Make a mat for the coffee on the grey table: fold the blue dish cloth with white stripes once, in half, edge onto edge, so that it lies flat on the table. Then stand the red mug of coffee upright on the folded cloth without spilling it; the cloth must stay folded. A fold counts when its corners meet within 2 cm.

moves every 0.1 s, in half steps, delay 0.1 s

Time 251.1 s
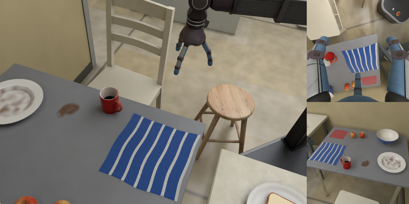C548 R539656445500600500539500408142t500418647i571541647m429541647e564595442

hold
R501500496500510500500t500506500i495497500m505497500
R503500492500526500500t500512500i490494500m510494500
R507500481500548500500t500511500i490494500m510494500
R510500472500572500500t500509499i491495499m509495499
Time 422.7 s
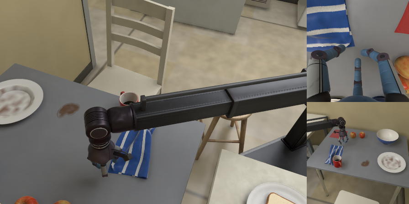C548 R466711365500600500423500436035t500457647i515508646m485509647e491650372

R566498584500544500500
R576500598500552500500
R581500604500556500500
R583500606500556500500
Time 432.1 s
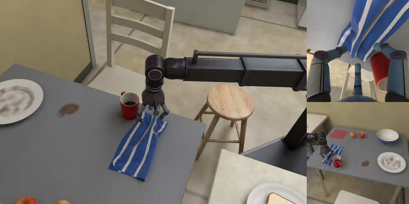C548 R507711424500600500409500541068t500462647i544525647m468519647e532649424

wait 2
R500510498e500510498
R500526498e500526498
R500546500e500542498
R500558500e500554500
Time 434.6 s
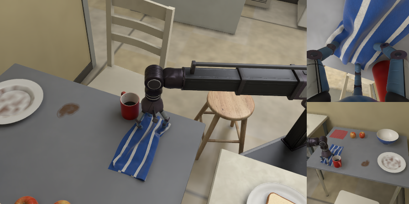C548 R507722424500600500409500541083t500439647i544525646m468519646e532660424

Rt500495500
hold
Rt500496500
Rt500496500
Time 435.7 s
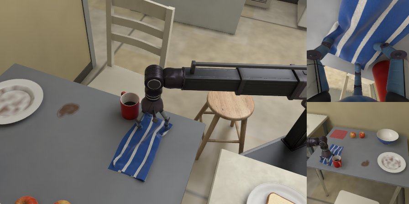C548 R507722424500600500409500541091t500427647i544525646m468519646e532660424

Rt500495499
hold
R500496500t500498500
R500482500e500482500
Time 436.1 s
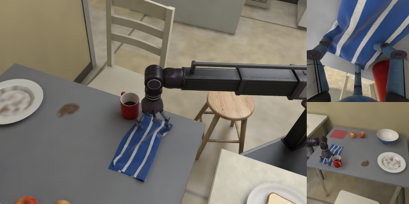C548 R507722424500600500409500541095t500421646i544525646m468519646e532660424

R500464500e498464500
R500448500e498450500
R500442500e500442500
R500448500e500448500
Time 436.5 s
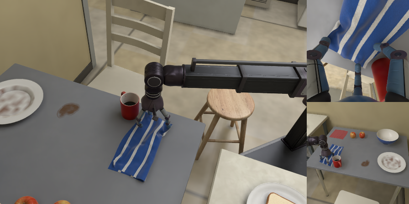C548 R507716424500600500409500541095t500421646i544526646m468519646e532654424

R500512500e500484500
Re500522500
hold
hold
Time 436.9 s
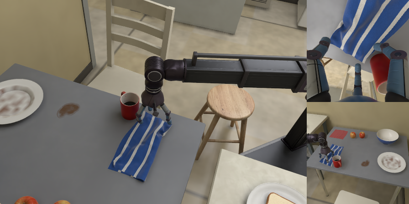C548 R507713424500600500409500541095t500421646i544526646m468519646e532652424

R500510500
R500500500
R500490500e500490500
R500480500e500482500
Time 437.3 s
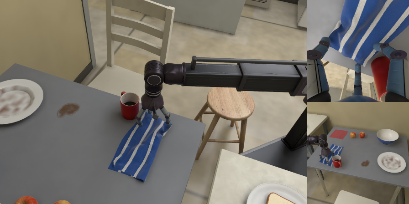C548 R507717424500600500409500541095t500421646i544526646m468519646e532655424

R500478500e500478500
hold
hold
hold
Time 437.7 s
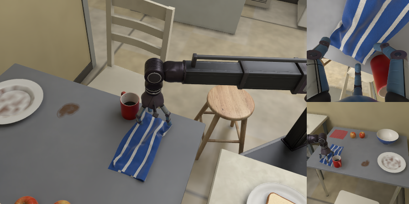C548 R507714424500600500409500541095t500421646i544526646m468519646e532652424

hold
R491500481500498500500
R480500460
R466500430500494500500
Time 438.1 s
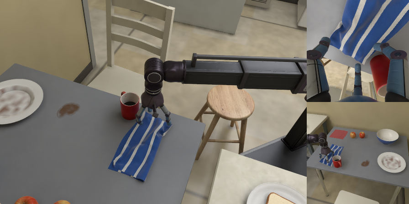C548 R506714423500600500409500540095t500421646i544526646m468519646e531652424

R455500409500494500500
R449500392500492500500
R446500384500492500500
R443500383500490500500
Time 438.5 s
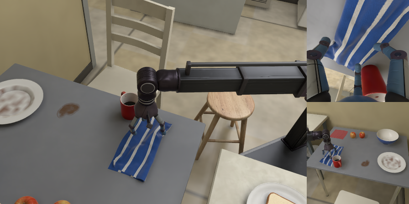C548 R499714409500600500407500537095t500421646i544526646m468519646e525652413

R443500383500490500500
R443500381500490500500
R446500384500492500500
R452500400498492500500
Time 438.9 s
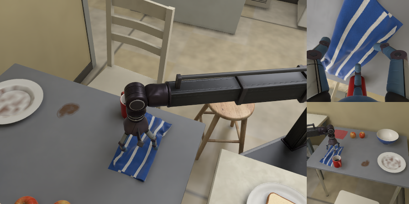C548 R491714390500600500405500532095t500421646i544526646m468519646e516652396

R463500420
R475500449
hold
hold
